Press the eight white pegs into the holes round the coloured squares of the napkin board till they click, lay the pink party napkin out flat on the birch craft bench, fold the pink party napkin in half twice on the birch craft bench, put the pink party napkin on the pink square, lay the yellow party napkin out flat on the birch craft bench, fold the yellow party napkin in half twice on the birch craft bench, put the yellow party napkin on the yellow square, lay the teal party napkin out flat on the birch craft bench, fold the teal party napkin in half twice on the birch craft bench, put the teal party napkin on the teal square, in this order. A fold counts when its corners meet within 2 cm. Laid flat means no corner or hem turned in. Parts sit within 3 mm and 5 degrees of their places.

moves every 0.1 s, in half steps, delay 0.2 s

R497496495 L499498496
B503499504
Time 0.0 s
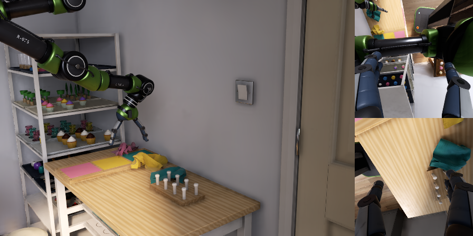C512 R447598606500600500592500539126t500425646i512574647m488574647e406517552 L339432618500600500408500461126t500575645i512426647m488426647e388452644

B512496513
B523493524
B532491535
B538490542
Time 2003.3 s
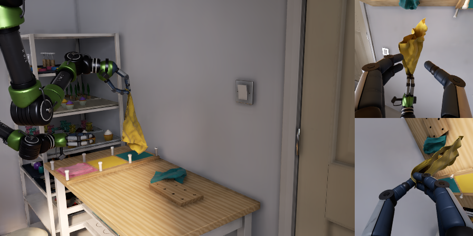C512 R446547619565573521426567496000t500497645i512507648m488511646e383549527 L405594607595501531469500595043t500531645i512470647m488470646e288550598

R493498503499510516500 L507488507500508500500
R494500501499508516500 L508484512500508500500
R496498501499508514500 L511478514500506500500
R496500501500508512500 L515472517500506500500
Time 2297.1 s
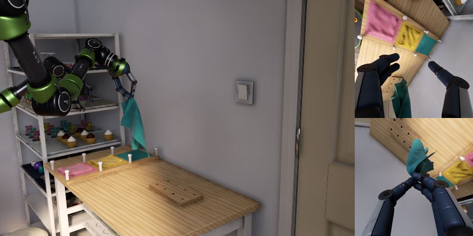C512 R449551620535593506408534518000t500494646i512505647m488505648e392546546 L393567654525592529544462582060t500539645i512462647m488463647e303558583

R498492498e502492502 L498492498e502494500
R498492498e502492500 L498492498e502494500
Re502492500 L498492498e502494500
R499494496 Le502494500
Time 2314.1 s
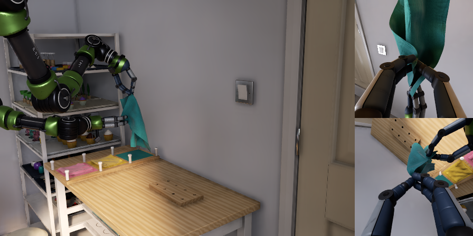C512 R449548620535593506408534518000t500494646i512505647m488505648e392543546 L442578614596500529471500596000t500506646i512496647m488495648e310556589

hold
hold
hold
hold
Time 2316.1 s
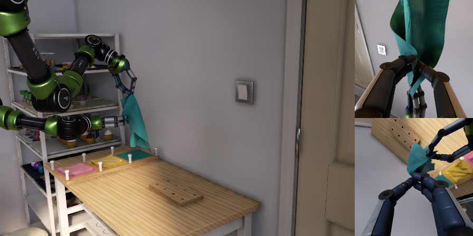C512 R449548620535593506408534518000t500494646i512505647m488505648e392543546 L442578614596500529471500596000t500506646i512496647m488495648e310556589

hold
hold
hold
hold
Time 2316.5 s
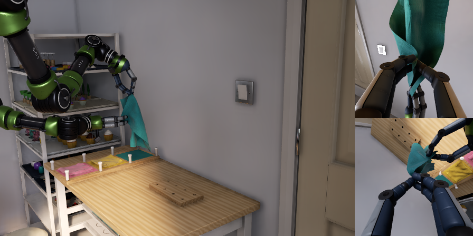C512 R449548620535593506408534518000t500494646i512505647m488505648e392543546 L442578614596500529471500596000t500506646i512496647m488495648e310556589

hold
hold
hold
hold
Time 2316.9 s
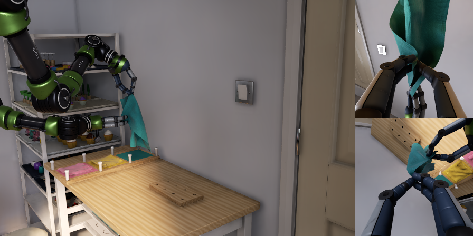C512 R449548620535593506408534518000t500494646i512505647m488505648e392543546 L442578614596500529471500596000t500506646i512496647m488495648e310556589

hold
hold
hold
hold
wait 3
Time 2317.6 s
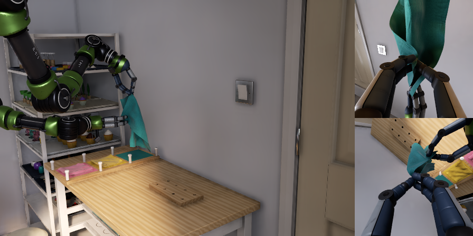C512 R449548620535593506408534518000t500494646i512505647m488505648e392543546 L442578614596500529471500596000t500506646i512496647m488495648e310556589

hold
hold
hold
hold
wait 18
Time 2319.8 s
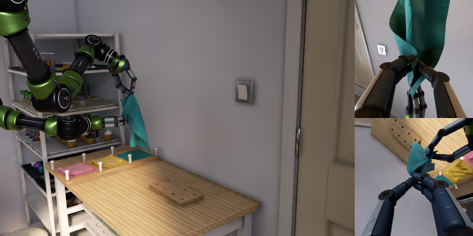C512 R449548620535593506408534518000t500494646i512505647m488505648e392543546 L442578614596500529471500596000t500506646i512496647m488495648e310556589

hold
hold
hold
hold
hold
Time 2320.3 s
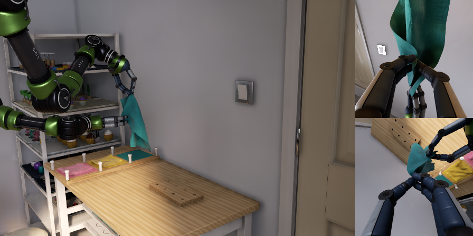C512 R449548620535593506408534518000t500494646i512505647m488505648e392543546 L442578614596500529471500596000t500506646i512496647m488495648e310556589

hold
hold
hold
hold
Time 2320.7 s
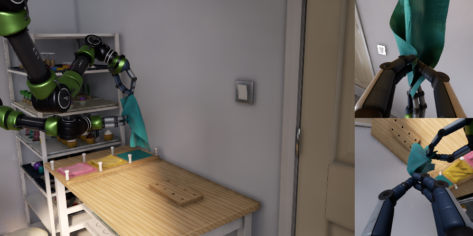C512 R449548620535593506408534518000t500494646i512505647m488505648e392543546 L442578614596500529471500596000t500506646i512496647m488495648e310556589

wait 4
Rt500514493i500491496m500487494
Rt500501497i500502498m500500497
Rt500483499i500518500m500517498
Rt500476500i500525500m500522499
Rt500474500i500524500m500525499
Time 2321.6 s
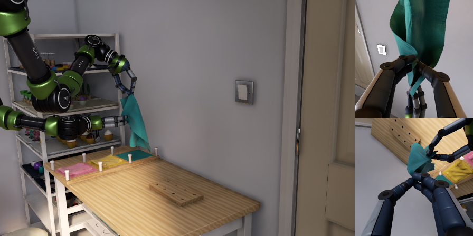C512 R449548620535593506408534518000t500494645i512506646m488506648e392543546 L442578614596500529471500596000t500506646i512496647m488495648e310556589

Rt500485500i500514500m500515500
Rt500494500
Rt500499500i500501500
hold
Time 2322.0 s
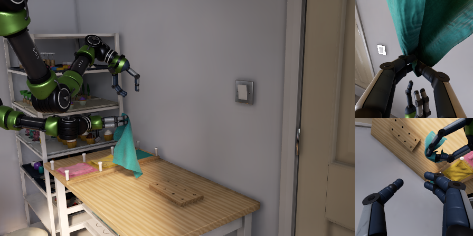C512 R449548620535593506408534518044t500468645i512530646m488530646e392543546 L442578614596500529471500596000t500506646i512496647m488495648e310556589

hold
hold
hold
hold
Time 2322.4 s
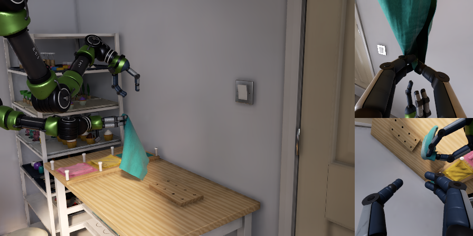C512 R449548620535593506408534518045t500468645i512530646m488531647e392543546 L442578614596500529471500596000t500506646i512496647m488495648e310556589

hold
hold
hold
hold
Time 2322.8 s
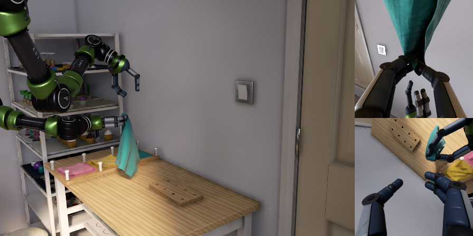C512 R449548620535593506408534518045t500468645i512530646m488531647e392543546 L442578614596500529471500596000t500506646i512496647m488495648e310556589

hold
hold
hold
hold
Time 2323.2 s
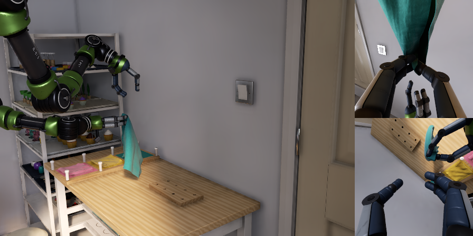C512 R449548620535593506408534518045t500468645i512530646m488531647e392543546 L442578614596500529471500596000t500506646i512496647m488495648e310556589

hold
hold
hold
hold
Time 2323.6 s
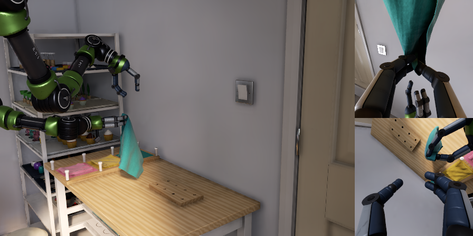C512 R449548620535593506408534518045t500468645i512530646m488531647e392543546 L442578614596500529471500596000t500506646i512496647m488495648e310556589

R504494491502498500500t500495500i500505500m500505500 L498494502499500504500
R510490482502494500500t500493500i500508500m500508500 L493490503498502510500
R518488469502490500500t500493500i500507500m500507500 L491484504497502514500
R524486460502488500500 L487480504495504517500
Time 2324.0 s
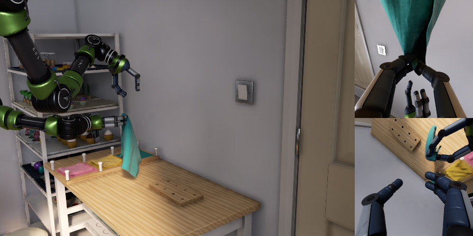C512 R450548619535593507407534518049t500466645i512532646m488532647e392543546 L442578614596501529471500596000t500506646i512496647m488495648e310556589

R527486456504486501500 L485476505494502519500
R529484455504486501500 L484476507494504519500
R528488452504484501500 L484474507494504521500
R524492452506484501500 L484472507494504521500
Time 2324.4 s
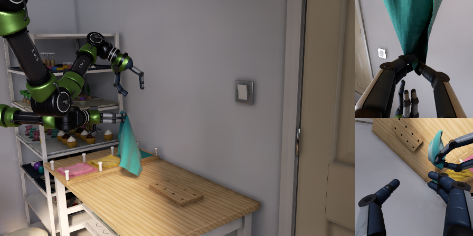C512 R454546613534593511406533512060t500461645i512537646m488538646e393545542 L440575615595511527472500596000t500506646i512496647m488495648e306556589

R518500451509482504500 L485472505493502523500
R512504449513484505500 L487472506493500523500
R506512448515484505500 L489474504495500524500
R500520449518484503500 L491476504495500524500
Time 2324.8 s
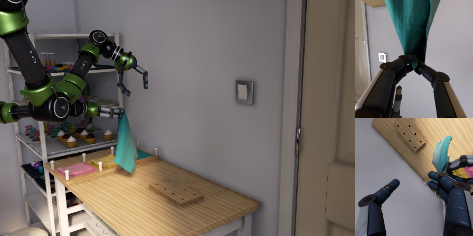C512 R458545606531593518405531504060t500461645i512538646m488538646e394548534 L437571617594525525474500597000t500506646i512496647m488495648e303556589

R495526452520484504500 L493476503493500523500
R493528452521484506500 L493476503493498523500
R493526454521484506500 L493476503493498523500
R493526454519486506500 L493476505493498523500
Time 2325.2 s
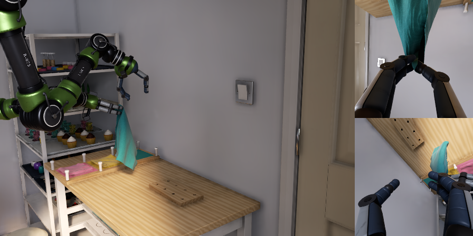C512 R458549598526592530404528498060t500461645i512538646m488538646e392553523 L436567618589538524474500597000t500506646i512496647m488495648e304556589

R493528454520486504500 L493476505493498523500
R493530452519486506500 L491476506493498523500
R493530452519484506500 L491476504495498524500
R493530454521484506500 L493476505495498524500
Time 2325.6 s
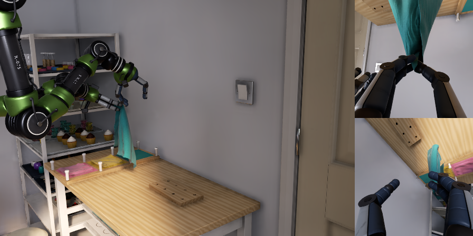C512 R457553591520588542404525492060t500461645i512538646m488538646e386555510 L435564619583551523473500596000t500506646i512496647m488495648e308556589

R491530453522484504500 L495476503493498525500
R491530455522486504500 L497476504493498525500
R485528462522488504500 L497476505495500524500
R482528470522492504500 L497478505498502522500
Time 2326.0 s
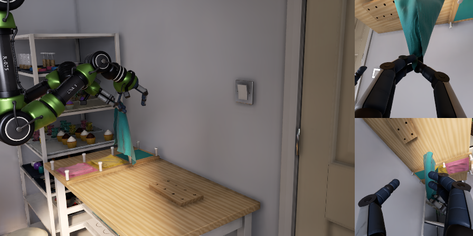C512 R456559583512583554404523486060t500461645i512538646m488538646e378556499 L434561619575562522472500596000t500505646i512496647m488494648e315556589

R476528477522500502500 L497480505500506518500
R473528482522506502500 L497484504505510517500
R470528488522512500500 L497486504507514514500
R467528493522514500500 L498488502507516514500
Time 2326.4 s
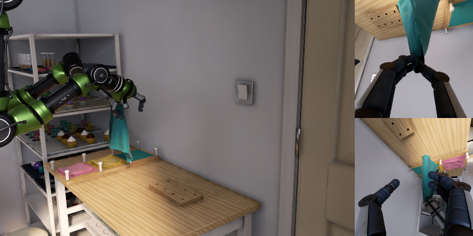C512 R453563579508576564404523486060t500461645i512538646m488538646e368555492 L433557620567571520474498596000t500505646i512496647m488494648e322556589

R464528497524514501500 L498488502508516512500
R464530497524514501500 L500488502510516512500
R464530499522514500500 L500488502510516512500
R463530501522514500500 L500488502510514512500
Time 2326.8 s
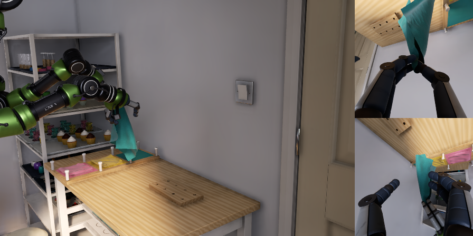C512 R448568578513567573403523496060t500461645i512538646m488538646e359552484 L433556621563576517483492598000t500505646i512497647m488494648e325555589

R463530501522514500500 L500488502508514512500
R463530501522514500500 L498488502508516512500
R463528501524514501500 L498488500508516512500
R461528500524514503500 L500490500510516512500
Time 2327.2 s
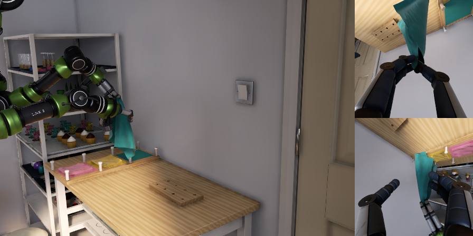C512 R443573578519558579403522508060t500461645i512538646m488538646e353549476 L433554621558579516492486599000t500505646i512497647m488494648e327555590

R461526500524514503500 L500490500510516512500
R463528501524514501500 L500490502510516512500
R463528501524514501500 L500488502508514512500
R463526501524514501500 L502488500508514512500
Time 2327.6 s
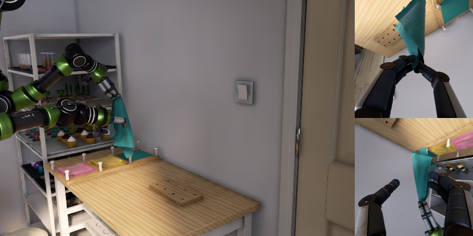C512 R437578578525547584404519518060t500461645i512538646m488538646e353546468 L434553621554583515503480598000t500505646i512497647m488494648e329555590

R461524500524514501500 L502490500507516514500
R461526500524514501500 L500492500509516514500
R461526502525514499500 L500490502510516512500
R463526503525516499500 L500490502508516512500
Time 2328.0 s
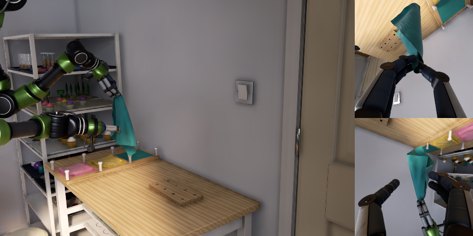C512 R431583578532536588405515529060t500461645i512538646m488538646e358544461 L434551621549586514513477596000t500505646i512497647m488494648e332554590

R465526503524516501500 L500490500508516512500
R465526503522514500500 L500490500508516512500t500488494
R465528503522514500500 L500490500510516512500
R462528505522514500500 L500490500510516512500
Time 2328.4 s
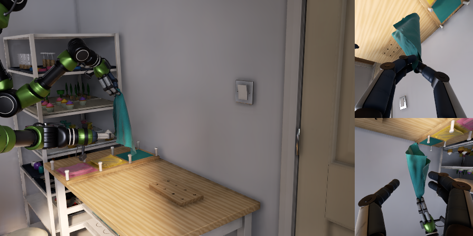C512 R425587579540524588408510539060t500461645i512538646m488538646e369545457 L434550622544589514524473593000t500505646i512497647m488494648e334554591

R462528505522514500500 L500490502510514512500
R463528503522514502500 L500490502508514512500
R469524502518512502500 L500490502506512511500
R475518503514510501500 L498492500504510509500
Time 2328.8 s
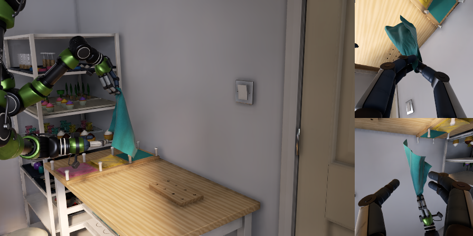C512 R420592579547512587412504547060t500461645i512538646m488538646e380547461 L435548622538591516534470589000t500505646i512497647m488494648e337553591

R484510501 L498494500
L496496499502504502500
R494502499502500500500
hold
